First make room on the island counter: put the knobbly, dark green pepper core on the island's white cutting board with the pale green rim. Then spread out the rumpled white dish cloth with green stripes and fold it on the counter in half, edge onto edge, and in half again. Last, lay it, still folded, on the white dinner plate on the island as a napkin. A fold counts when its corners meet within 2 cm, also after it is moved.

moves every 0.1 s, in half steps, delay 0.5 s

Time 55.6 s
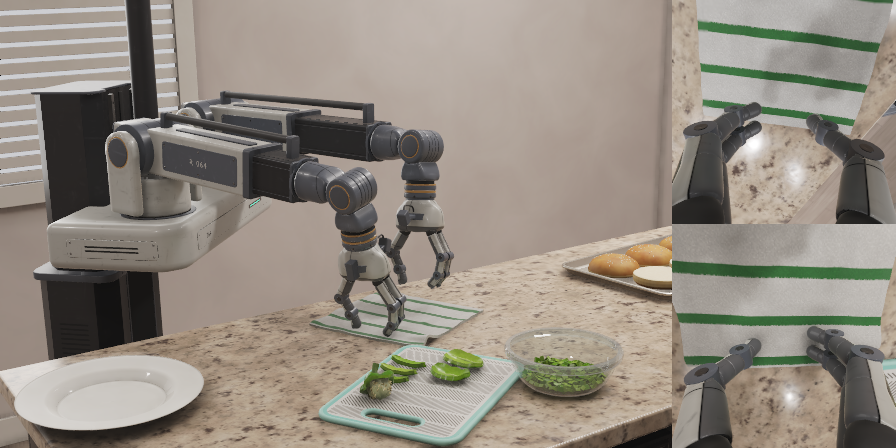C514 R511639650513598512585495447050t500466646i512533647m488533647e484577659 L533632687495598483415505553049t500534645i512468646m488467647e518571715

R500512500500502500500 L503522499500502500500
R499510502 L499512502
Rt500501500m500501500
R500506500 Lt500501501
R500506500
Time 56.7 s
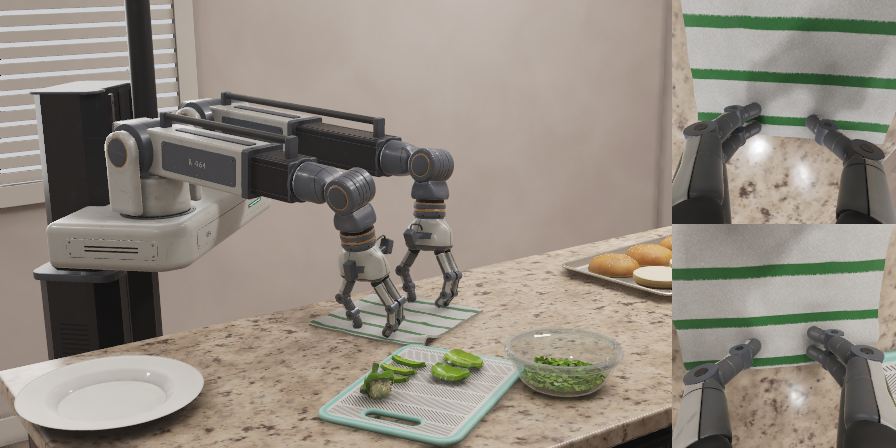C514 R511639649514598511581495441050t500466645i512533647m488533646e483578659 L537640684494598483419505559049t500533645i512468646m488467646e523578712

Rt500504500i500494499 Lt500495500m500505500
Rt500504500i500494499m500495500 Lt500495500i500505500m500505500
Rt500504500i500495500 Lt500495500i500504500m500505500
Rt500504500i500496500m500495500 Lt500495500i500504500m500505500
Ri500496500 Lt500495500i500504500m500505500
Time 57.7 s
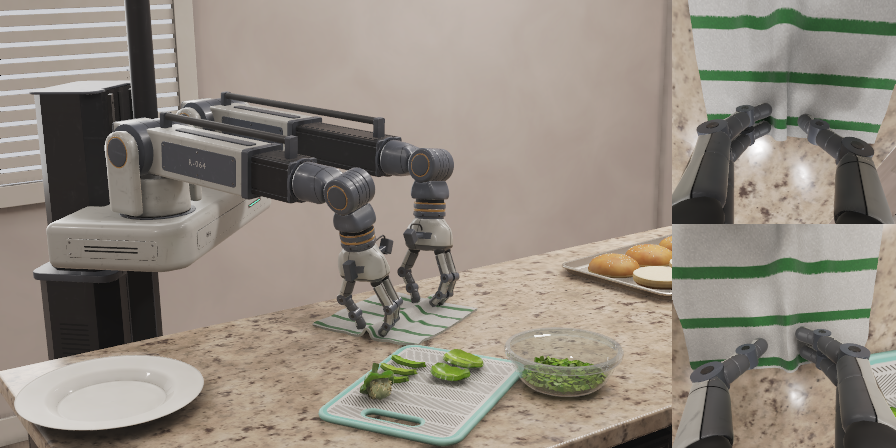C514 R511639649515598511581495441031t500474645i512520646m488525646e483578659 L537640684494598483419505559028t500523645i512479646m488478646e523578712

Rt500503501i500496500 Lt500497500i500504500m500504500
Rt500503501i500495500m500496501 Lt500497500i500504500m500504500
Rt500504500i500495500m500495500 Li500505500m500504500
Rt500504500i500495500m500495500 Lt500497501i500505500m500504501
Rt500504500i500495500m500495500 Lt500497501i500505500m500504501
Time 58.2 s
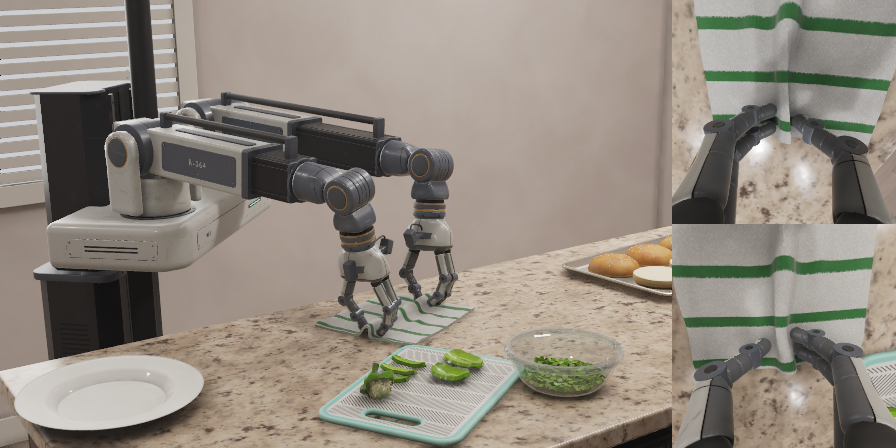C514 R512639649515598511581494441023t500478645i512514646m488521646e483578659 L537640684494598483419505559016t500517645i512485646m488484646e523578712

Rt500504500i500495500m500496500 Lt500497501i500505500m500504501
Rt500504501i500495500m500496501 Lt500496500i500505500m500505500
Rt500504501i500494500m500496501 Lt500495500i500506500m500506500
Rt500504500 Lt500499500i500507500m500506500
Rt500500499m500495500 Lt500498499i500503498m500502499
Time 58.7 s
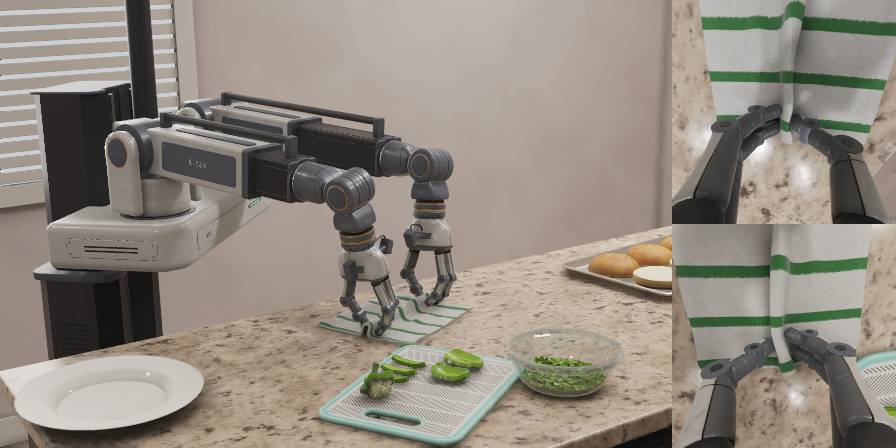C514 R512639649515598511581494441012t500483645i512508647m488516646e483578659 L537640684494598483419506559007t500514645i512491647m488489646e523578712

Rt500500499m500495500 Lt500487495i500511495m500509496
Rm500495500 Lt500478489i500518490m500516492
Rm500496500 Lt500472485i500523488m500521490
Rt500501500m500496500 Lm500520490
Rt500501500 Li500522488
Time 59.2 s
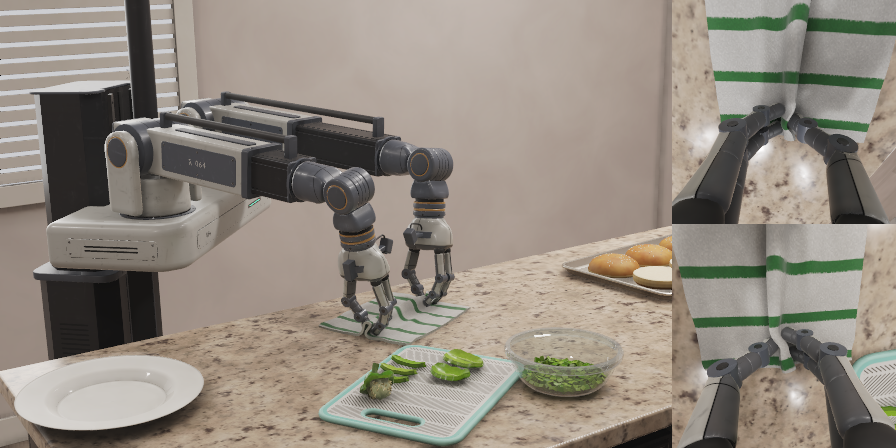C514 R511639649515598511581494441005t500486646i512505648m488511647e483578659 L537640684494598483419506559002t500513647i512494649m488493648e523578712

Rm500497501
Rt500505498i500493496m500498499
Rt500515494i500486493m500491496
Rt500523489i500479489m500485492
Rt500525487i500478487m500484491
Ri500478488
Rm500485492
hold
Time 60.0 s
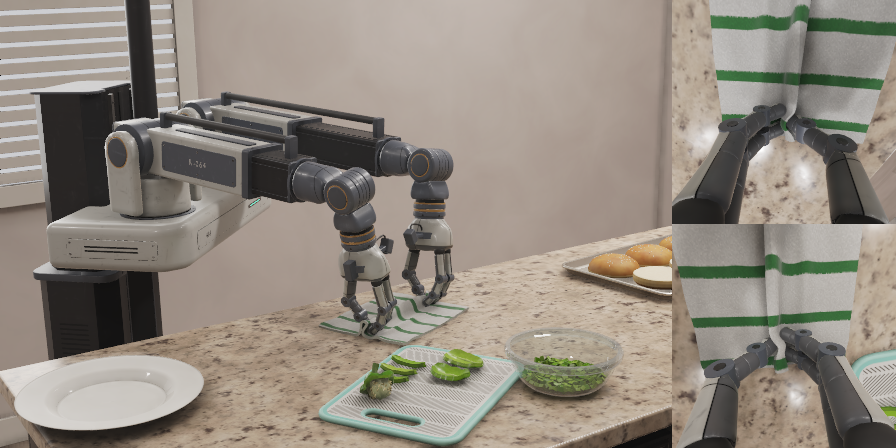C514 R512639649515598511581494441002t500484646i512503648m488504646e483578659 L537640684494598483419506559000t500510646i512494647m488495646e523578712

hold
R513480491494500494500 L512482493496500495500
R526454481490500486500 L525456483490500486500
R536438473486500481500 L537438476486500481500
R541432469485500479500 L543434470485500479500
R551436464483500475500 L551436464481500474500
R559442457481500471500 L559442459478500472500
R562446454477500469500 L564446455478500472500
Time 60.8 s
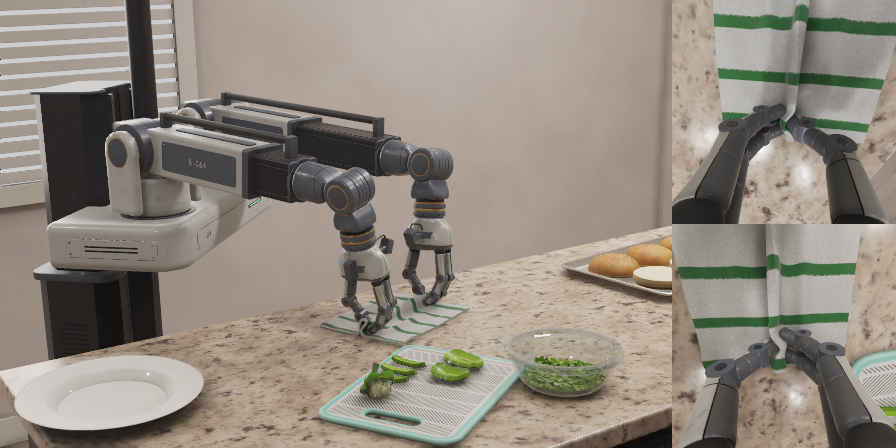C514 R513638649516598510581492441000t500487645i512502647m488502645e483577659 L538639684496598482419507559000t500510646i512494647m488495646e523577712

R562450454478500472500 L564452455479500473500
R555460462482500477500 L555460462483500475500
R543470470486500481500 L542468472485500479500
R521482485491500487500 L521480485
R505492496 L507492497496500495500
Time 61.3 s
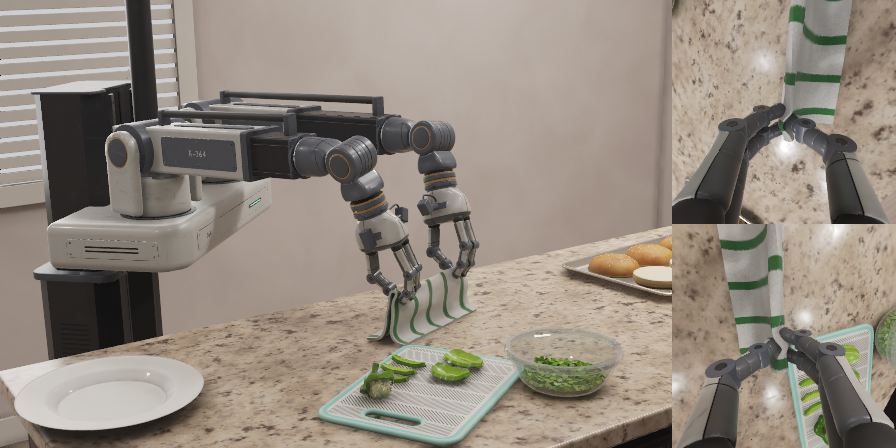C514 R526622639536593496576468444000t500487644i512503647m488503645e484566658 L551623674516593467424533556000t500510645i512494647m488494646e523566712

L499496502
hold
hold
hold
hold
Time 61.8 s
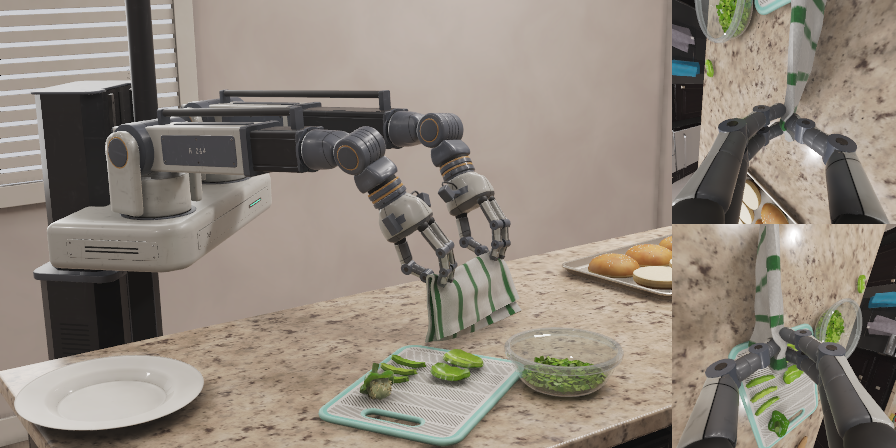C514 R539613629553583483568446450000t500487644i512503648m488503645e487564656 L564614664532583455432554550000t500509645i512494648m488494647e527564710

hold
R489510510488500485500 L489512510490500486500
R477524518481500474500 L477524518483500475500
R459526531 L457528530
R449524536500500500500 L449524536500500500500
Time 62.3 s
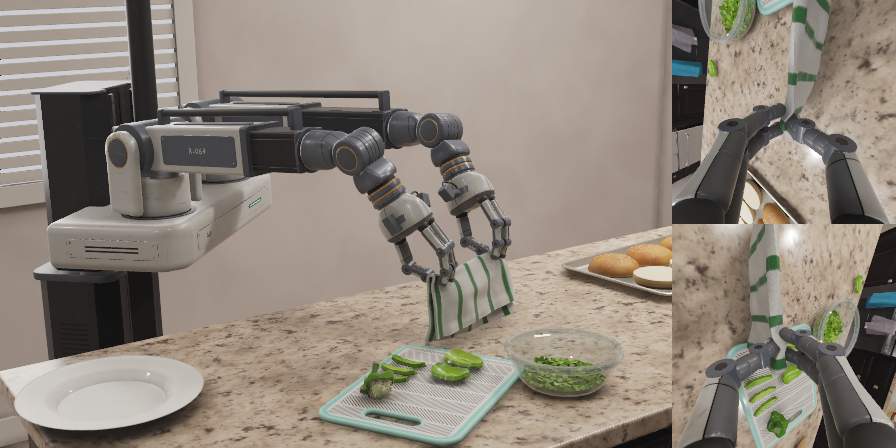C514 R539613629554583483568446451000t500487644i512503648m488503645e487564656 L564614664533582454432555549000t500509645i512494648m488494647e526564710

R444524540507500512500 L446526539508500510500
R444524540511500516500 L445524541510500514500
R446528539513500520500 L446528539513500520500
R449534539515500524500 L449536539517500525500
R451538535519500526500 L453540536519500526500
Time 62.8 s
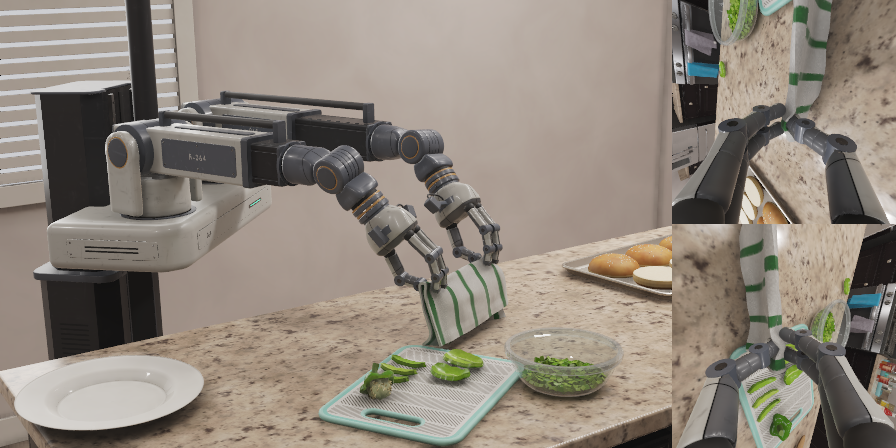C514 R535617632563574476561434456000t500488644i512503648m488503645e477571663 L560618667542575448439565545000t500509645i512494648m488494647e517572717

R452540534519500526500 L454540535519500526500
R459536531518500523500 L459536531518500523500
R467526526514500519500 L467528526514500519500
R480514513507500512500 L481514514508500510500
hold
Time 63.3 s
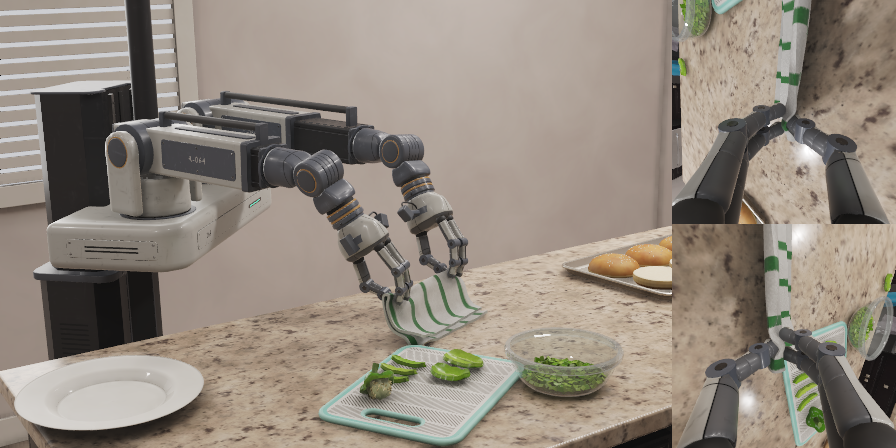C514 R521625643551585484570449450000t500487644i512503648m488503645e470573669 L546627678530585457430550551000t500509645i512494648m488494647e510573722

R499498502 L499498502
hold
hold
Rt500522488i500479488 Lt500476486m500519490
Rt500514493i500489493m500494496 Lt500485491i500512493m500510494
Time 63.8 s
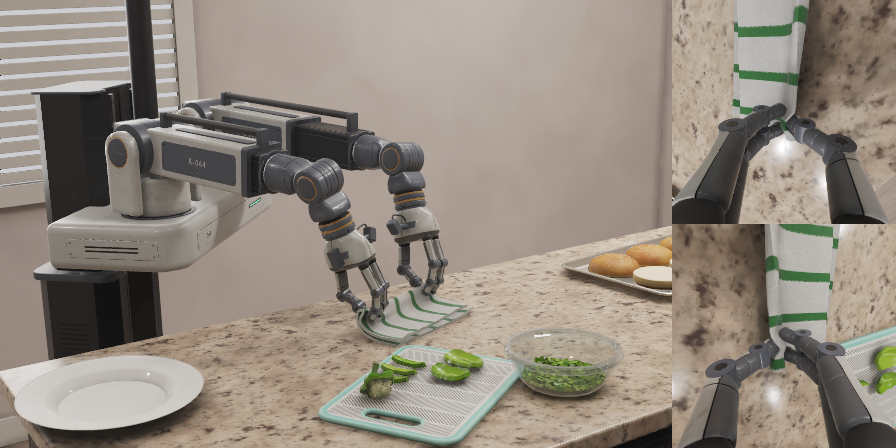C514 R511634650534594496577469444000t500487644i512503648m488502645e470575669 L536636685514594469423530556000t500510645i512494647m488495646e510576722

Rt500498499i500508498m500511501 Lt500503498i500494498m500493499
Rt500487501i500516499m500521502 Lt500516500i500482499m500481500
Rt500484502i500520499m500523502 Lt500518501i500479500m500479501
Rt500485502i500521500m500518501 Lt500517501i500481500m500482501
Rt500494500i500512500m500508500 Lt500507500i500491500m500492500
Rt500499500 Li500498500m500498500
R499494502t500497500i500505500m500504500 L499492502t500503500i500497500m500496500
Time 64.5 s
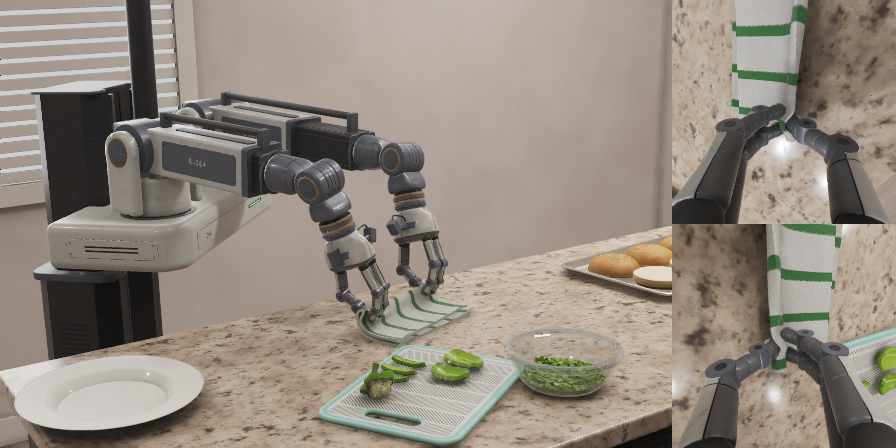C514 R511634650534594496577470444002t500487644i512506646m488507645e471575668 L536636685514594469423530556002t500511644i512492646m488492645e510576722

R500476500 L502470501
R504460500500498500500t500496500i500504500m500505500 L506448506
R512456503499490502500t500492500i500507500m500508500 L519442526503500502500
R519462507495480504500 L533446549507498504500
R522476510489464510500t500495500m500505500 L546458572510498506500
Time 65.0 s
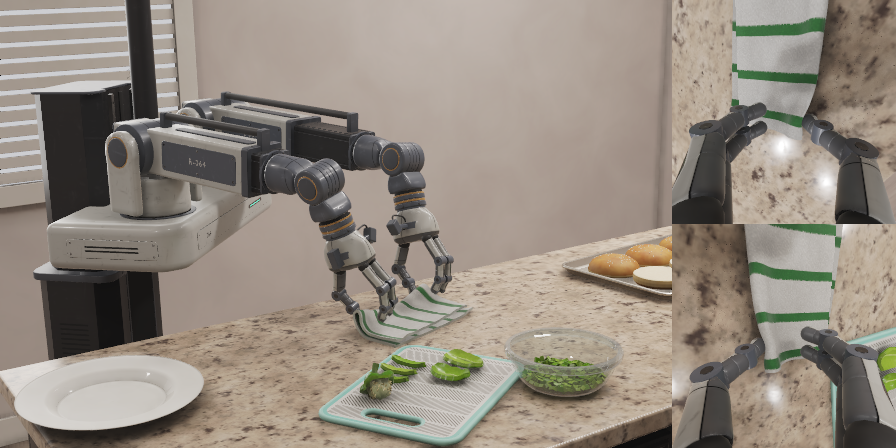C514 R511634650534594496577470444037t500472645i512526646m488526646e471575668 L536636685514594469423530556038t500528645i512473646m488473646e510576722

R523488512484448514500 L554470587511500505500
R527496513486440515500 L555476592511500505500
R531500515486438515500 L555476592513498506500
R531502515488438516500 L555474592513498506500
R530502517489438514500 L555474592513500506500
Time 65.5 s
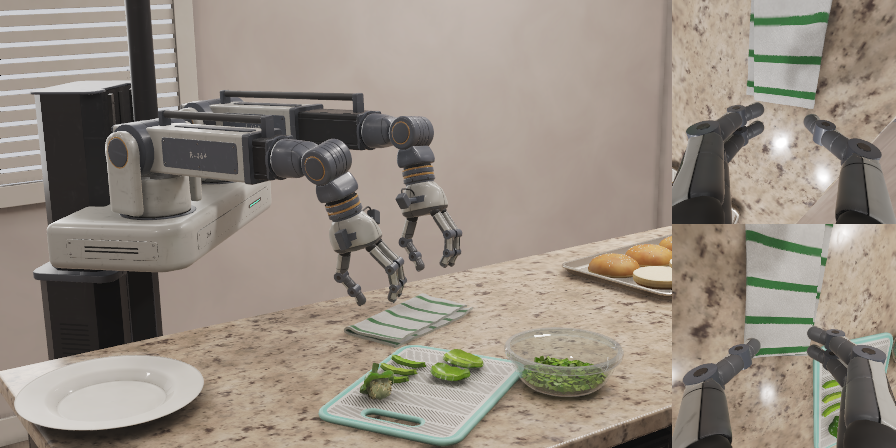C514 R514626650532595497583471453053t500464645i512534646m488535647e474569668 L541624692512595472422526557044t500531645i512470646m488470647e514567725

R532502516491438513500 L555474592513500506500
R532504516493438515500 L555476592512498503500
R532504516494438513500 L555476592512498503500
R530504517497438512500 L555474592513498506500
R528502516497442512500 L556474590513498506500
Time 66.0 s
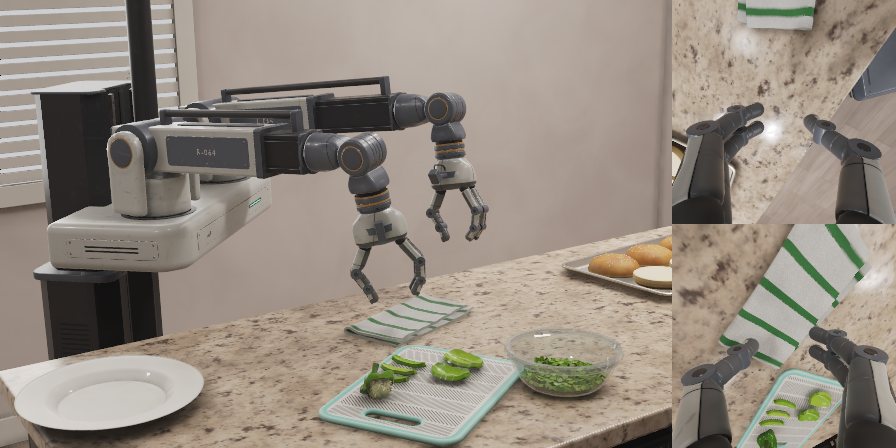C514 R522626654519598499598481509055t500463645i512535646m488536647e487567668 L557617716507598482420516558044t500531645i512470646m488470647e529559739

R526502514498446511500 L553476588511500505500
R520502510500460507500 L544480573510500504500
R513500506501474506500 L530484553508500503500
R503498502501486503500 L513490527
L502494511
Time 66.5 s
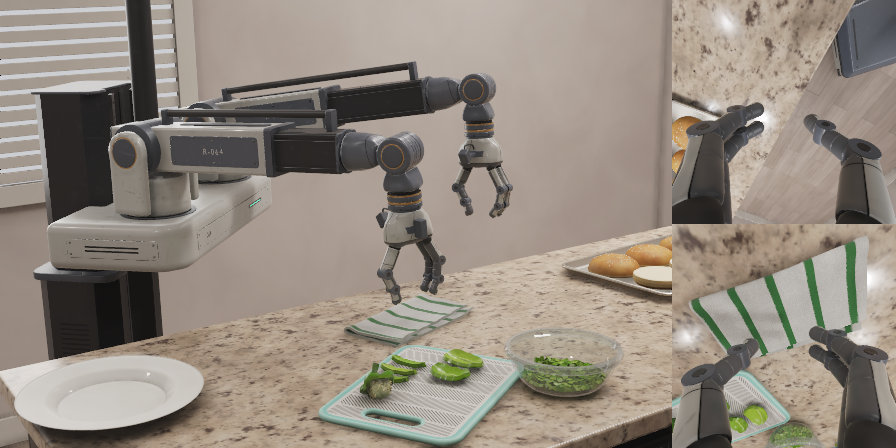C514 R530627658506600501578494562055t500463645i512535646m488536646e502567669 L572611741502600493419506559044t500531645i512470646m488470647e546553754

hold
hold
hold
R499496502
L497498498
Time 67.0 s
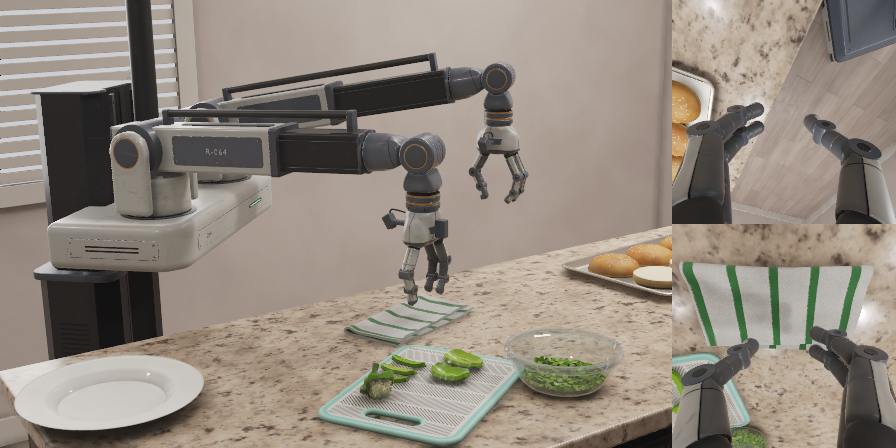C514 R534628660500600502558499581055t500463645i512535646m488536646e511568670 L581608755499600499419500559044t500531645i512470646m488470647e557550763

L495498497
L497498498
hold
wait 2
R490516501500506500500
R483534501498510499500
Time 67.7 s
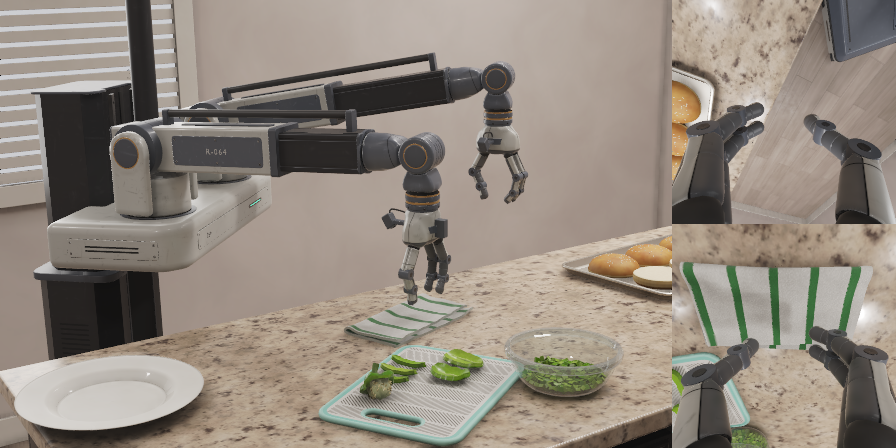C514 R534628660501600502559498581055t500463645i512535646m488536646e511568670 L581608755499600500419500559044t500531645i512470646m488470647e557550763

R483542501498510499500
R487540499500508500500
R493530500
R497520501
R499508502
Ri500501501
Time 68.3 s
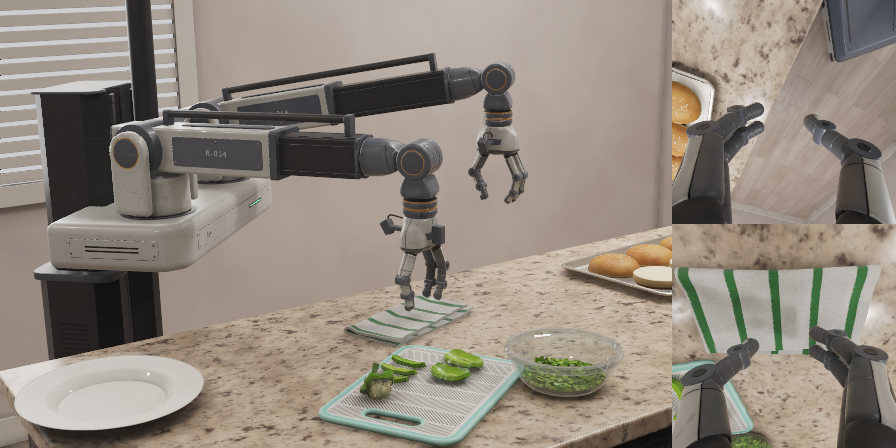C514 R533632660501600501562499579055t500463645i512535646m488536646e509571670 L581608755499600500419500559044t500531645i512470646m488470647e557550763

hold
hold
Rt500505500i500495500m500495500
hold
hold
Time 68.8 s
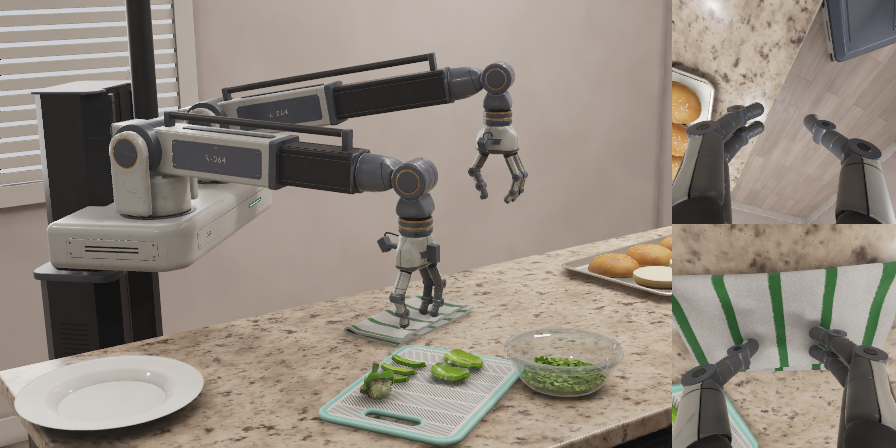C514 R531639659501600501564499576055t500463645i512535646m488536646e508577670 L581608755499600500419500559044t500531645i512470646m488470647e557550763

R497504501t500505500i500495500m500495500
Rt500505500i500495500m500495500
hold
Rt500505500i500495500m500495500
Rt500505500i500495500
Rm500496500
Rt500505500i500495500m500496500
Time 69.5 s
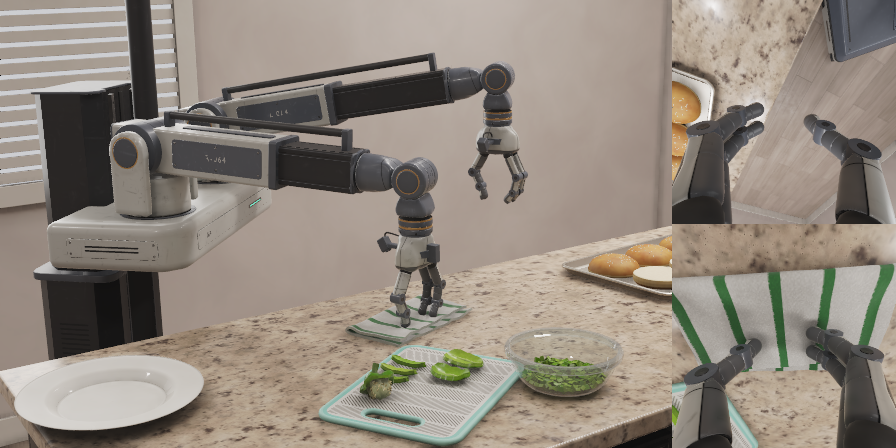C514 R531639660501600501564499576048t500467645i512532646m488532646e508577670 L581608755499600500419500559044t500531645i512470646m488470647e557550763

Rt500505500m500496500
Ri500496500m500496500
Rt500504500i500496500m500496500
Rt500504500i500496500m500496500
Rt500504500i500496500m500496500
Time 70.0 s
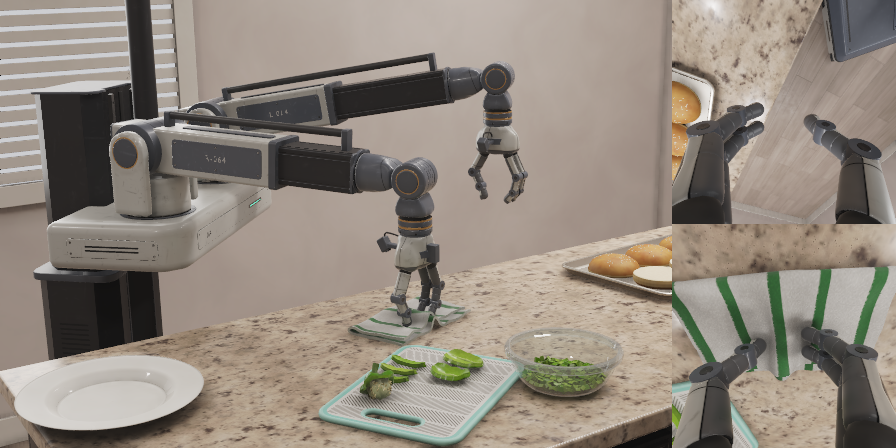C514 R531639660501600501564499576037t500472645i512526646m488527646e508577670 L581608755499600500419500559044t500531645i512470646m488470647e557550763

Rt500504500i500496500
Rt500504500i500496500m500496500
Rt500504501i500496501m500497501
Rt500504501i500496501m500497501
Rt500504500i500496500m500496500
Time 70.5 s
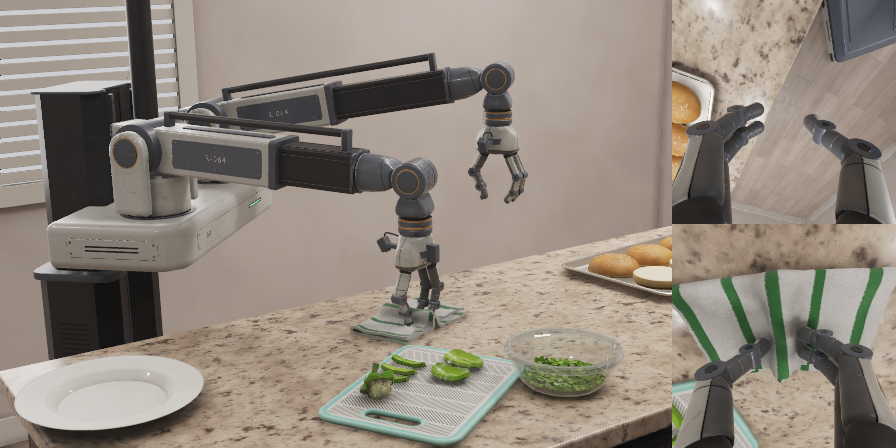C514 R531639660501600501564499576028t500477645i512522646m488522646e508577670 L581608755499600500419500559044t500531645i512470646m488470647e557550763

Rt500505500i500495500m500495500
Rt500506500i500494500m500495500
Rm500496500
Rt500505500i500494500m500495500
Rt500500499i500494499m500495500
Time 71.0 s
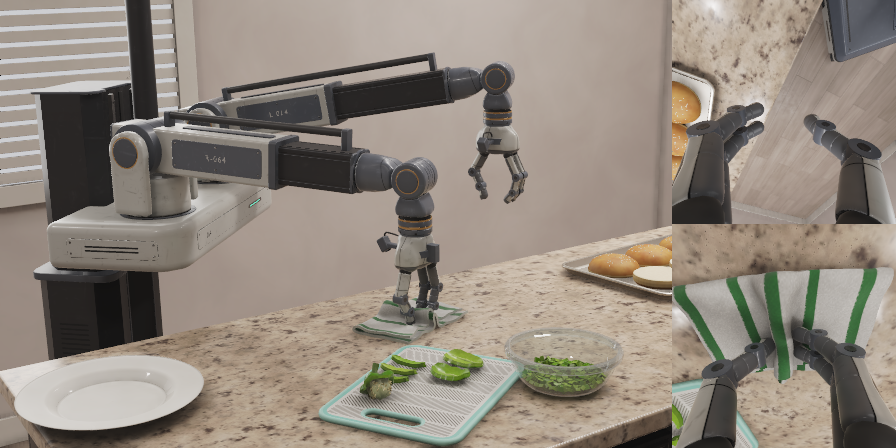C514 R531639660501600501564499576017t500483646i512517647m488517647e508577670 L581608755499600500419500559044t500531645i512470646m488470647e557550763

Ri500493499m500495500
Ri500498499m500494499
Rm500494500
Rt500501500m500494500
Ri500498500m500499500
Rt500510496i500491497m500492496
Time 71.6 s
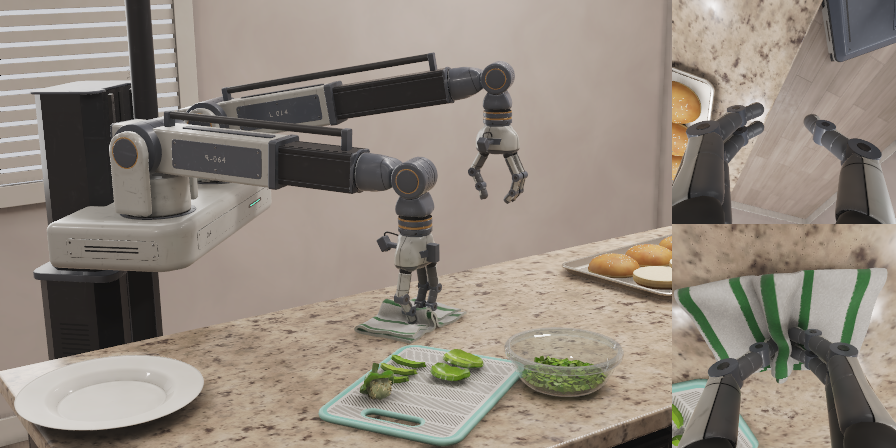C514 R531639660501600501564499576009t500486646i512512647m488512647e508576670 L581608755499600500419500559044t500531645i512470646m488470647e557550763

Rt500520491i500484493m500485492
Rt500525487i500480490m500480490
hold
hold
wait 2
R497478498488498507500
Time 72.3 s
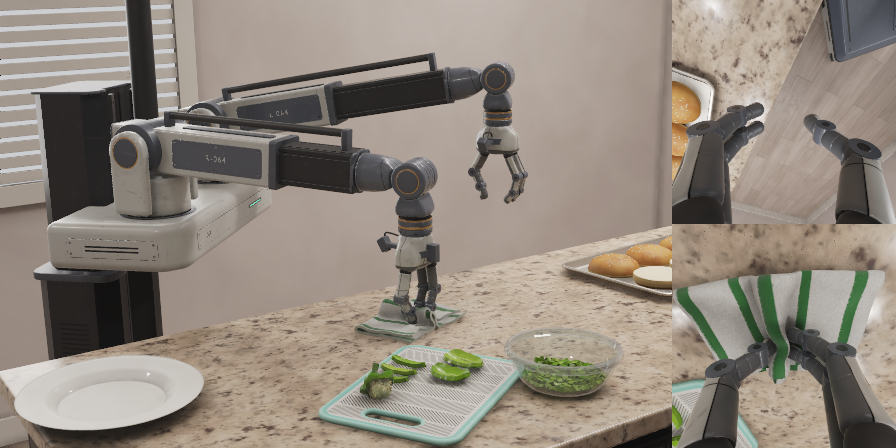C514 R531639660501600501564498576005t500486645i512509646m488508646e508577670 L581608755499600500419500559044t500531645i512470646m488470647e557550763

R494454494479498515500
R492436490473498521500
R490432489468496524500
R490436489462494530500
R492444490458494532500
R492450490455494533500
R489452491457494534500i500483492
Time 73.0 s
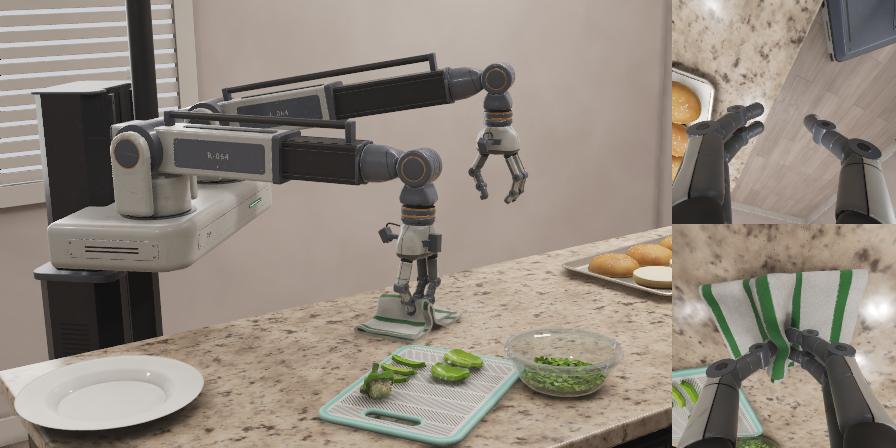C514 R530633658494599491563511577003t500487645i512508646m488508646e510573673 L581608755499600500419500559044t500531645i512470646m488470647e557550763

R491460492465496530500
R494470494473498521500
R495482497485498512500m500483492
hold
hold
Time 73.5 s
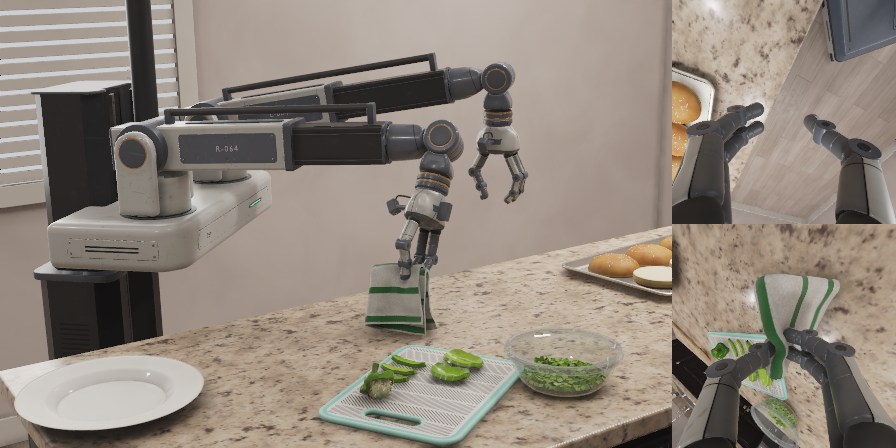C514 R528618654469584456550554568003t500487645i512507645m488507645e521567687 L581608755499600500419500559044t500531645i512470646m488470647e557550763

hold
hold
hold
R497498498
hold
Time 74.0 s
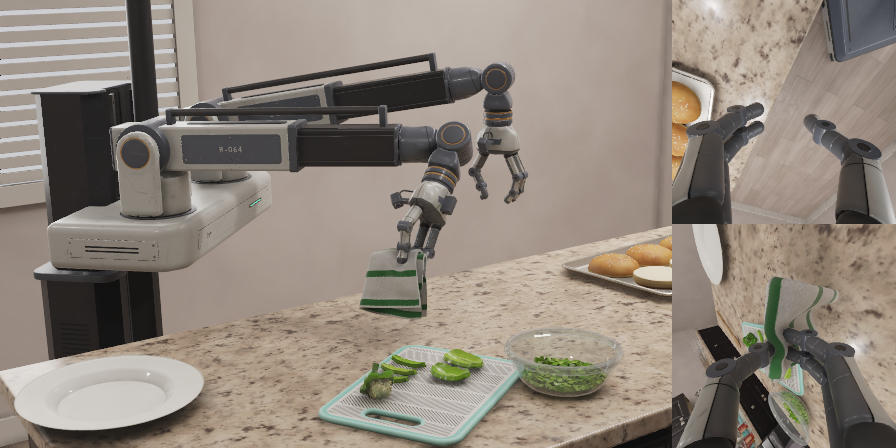C514 R526612653460571443541570559003t500486645i512507645m488507645e526569694 L581608755499600500419500559044t500531645i512470646m488470647e557550763

hold
hold
hold
hold
R504512512485500509500
